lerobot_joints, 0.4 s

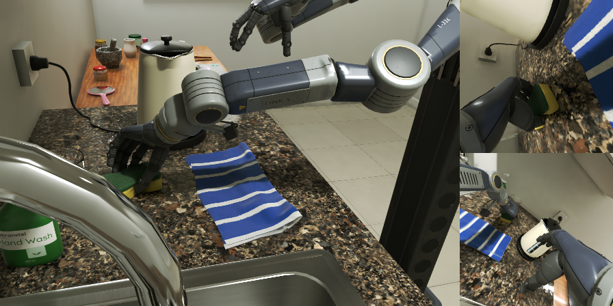R joints 3 66 -58 108 21 -116 64, 467 12 224, 14 0 -99, 99 0 14, 96, tips 15 -12 123, 21 105 125, 4 106 125, -13 107 122, -28 104 102. L joints 14 68 -55 23 84 -46 -94, 763 177 21, 48 15 -87, -31 95 0, 38, tips 16 -22 123, 21 -74 124, 4 -76 125, -12 -76 122, -28 -76 109. Torso joints 654. Camera 745 806 413, -23 -85 -48, -97 24 3
{"right_j1.pos": 3.4, "right_j2.pos": 66.3, "right_j3.pos": -58.1, "right_j4.pos": 107.7, "right_j5.pos": 21.2, "right_j6.pos": -115.6, "right_j7.pos": 64.1, "right_grip.pos": 100, "right_thumb_x.pos": 15.4, "right_thumb_y.pos": -11.8, "right_thumb_z.pos": 123.1, "right_index_x.pos": 20.9, "right_index_y.pos": 104.6, "right_index_z.pos": 124.6, "right_middle_x.pos": 4.0, "right_middle_y.pos": 106.2, "right_middle_z.pos": 125.4, "right_ring_x.pos": -12.5, "right_ring_y.pos": 106.9, "right_ring_z.pos": 121.6, "right_little_x.pos": -28.4, "right_little_y.pos": 104.5, "right_little_z.pos": 102.0, "left_j1.pos": 14.3, "left_j2.pos": 67.8, "left_j3.pos": -55.1, "left_j4.pos": 22.6, "left_j5.pos": 84.5, "left_j6.pos": -46.0, "left_j7.pos": -94.2, "left_grip.pos": 40, "left_thumb_x.pos": 16.3, "left_thumb_y.pos": -21.9, "left_thumb_z.pos": 123.2, "left_index_x.pos": 20.8, "left_index_y.pos": -73.9, "left_index_z.pos": 124.4, "left_middle_x.pos": 4.0, "left_middle_y.pos": -75.8, "left_middle_z.pos": 124.5, "left_ring_x.pos": -12.4, "left_ring_y.pos": -75.5, "left_ring_z.pos": 121.8, "left_little_x.pos": -28.0, "left_little_y.pos": -76.3, "left_little_z.pos": 109.3, "t1.pos": 654.0}

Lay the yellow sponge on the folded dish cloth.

{"right_j1.pos": 3.4, "right_j2.pos": 66.2, "right_j3.pos": -58.2, "right_j4.pos": 107.8, "right_j5.pos": 21.2, "right_j6.pos": -115.6, "right_j7.pos": 64.2, "right_grip.pos": 100, "right_thumb_x.pos": 15.4, "right_thumb_y.pos": -12.1, "right_thumb_z.pos": 123.3, "right_index_x.pos": 20.8, "right_index_y.pos": 106.2, "right_index_z.pos": 124.8, "right_middle_x.pos": 4.1, "right_middle_y.pos": 105.9, "right_middle_z.pos": 125.2, "right_ring_x.pos": -12.5, "right_ring_y.pos": 106.9, "right_ring_z.pos": 121.5, "right_little_x.pos": -28.3, "right_little_y.pos": 104.9, "right_little_z.pos": 102.6, "left_j1.pos": 17.5, "left_j2.pos": 68.7, "left_j3.pos": -60.0, "left_j4.pos": 28.4, "left_j5.pos": 85.3, "left_j6.pos": -46.9, "left_j7.pos": -89.0, "left_grip.pos": 5, "left_thumb_x.pos": 16.4, "left_thumb_y.pos": -39.4, "left_thumb_z.pos": 120.4, "left_index_x.pos": 21.1, "left_index_y.pos": -60.6, "left_index_z.pos": 123.2, "left_middle_x.pos": 3.9, "left_middle_y.pos": -63.2, "left_middle_z.pos": 123.1, "left_ring_x.pos": -12.4, "left_ring_y.pos": -64.6, "left_ring_z.pos": 121.9, "left_little_x.pos": -27.6, "left_little_y.pos": -66.6, "left_little_z.pos": 109.4, "t1.pos": 654.7}
